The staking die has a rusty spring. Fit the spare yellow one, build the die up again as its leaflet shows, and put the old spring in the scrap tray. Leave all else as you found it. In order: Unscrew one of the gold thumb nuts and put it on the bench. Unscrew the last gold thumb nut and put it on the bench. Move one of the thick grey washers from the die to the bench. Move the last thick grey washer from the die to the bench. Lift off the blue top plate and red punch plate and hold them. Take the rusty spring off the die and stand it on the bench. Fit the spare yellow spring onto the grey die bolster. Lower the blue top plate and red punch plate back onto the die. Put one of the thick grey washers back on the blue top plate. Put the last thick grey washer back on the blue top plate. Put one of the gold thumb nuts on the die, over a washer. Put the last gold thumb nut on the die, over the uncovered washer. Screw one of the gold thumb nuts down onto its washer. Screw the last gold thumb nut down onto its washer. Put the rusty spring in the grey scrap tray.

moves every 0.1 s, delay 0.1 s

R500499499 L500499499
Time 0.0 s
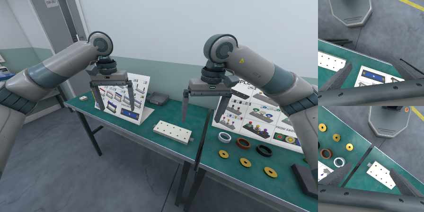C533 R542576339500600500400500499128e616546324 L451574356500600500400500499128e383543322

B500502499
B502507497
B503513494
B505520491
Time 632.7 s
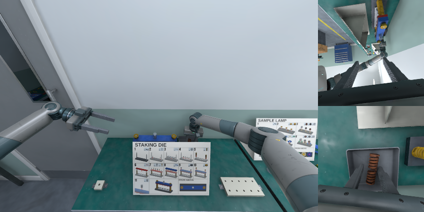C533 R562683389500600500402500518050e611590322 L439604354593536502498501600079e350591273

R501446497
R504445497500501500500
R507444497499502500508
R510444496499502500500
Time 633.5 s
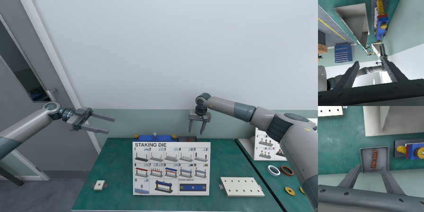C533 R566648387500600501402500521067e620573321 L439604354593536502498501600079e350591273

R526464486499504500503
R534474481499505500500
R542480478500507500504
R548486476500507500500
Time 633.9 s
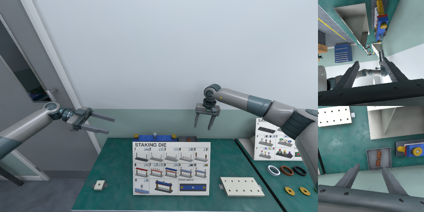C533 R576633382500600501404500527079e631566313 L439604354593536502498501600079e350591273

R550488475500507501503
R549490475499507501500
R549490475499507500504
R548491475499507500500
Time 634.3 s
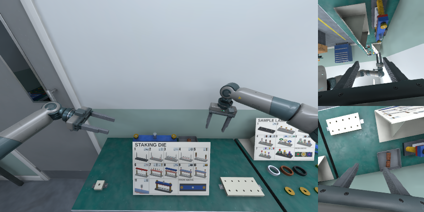C533 R591629375499600501406499534082e641565304 L439603354593536502498501600079e350591273

R548491475500507500500
R547491476500507500500
R544491477500506500504e520493470 Le502501503
R535493481500505500500
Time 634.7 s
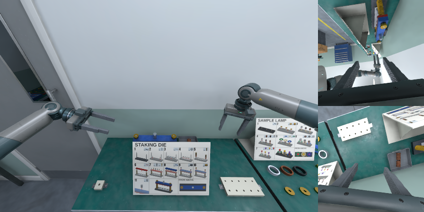C533 R608626367499600501409499542086e651564292 L439604354593536502498501600079e350591273

R525494486
R514497492499502499500
hold
hold
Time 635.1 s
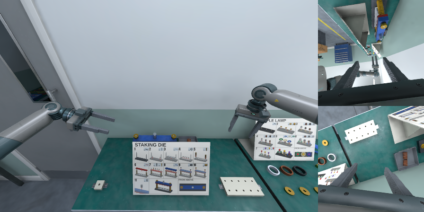C533 R618625362499600501411499546090e655562285 L439604355593536502498501600079e350592273

R500499499500500500500
hold
hold
hold
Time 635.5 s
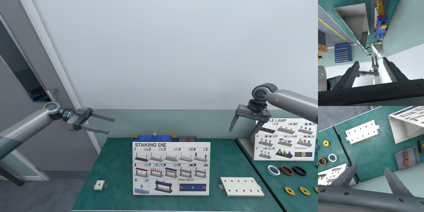C533 R619625362500600500412500547090e656562284 L439604354593536502498501600079e350592273

hold
hold
hold
hold
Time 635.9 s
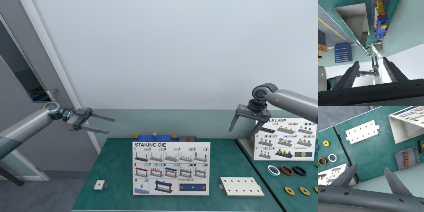C533 R619625362500600500412500547090e655562284 L439604355593536502498501600079e350592273

hold
hold
hold
hold
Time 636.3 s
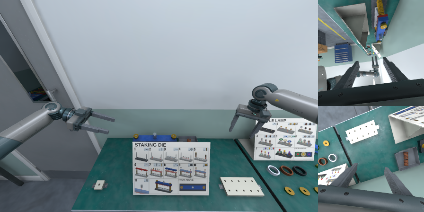C533 R619625362500600500412500547090e655562284 L439604355593536502498501600079e350592273

done
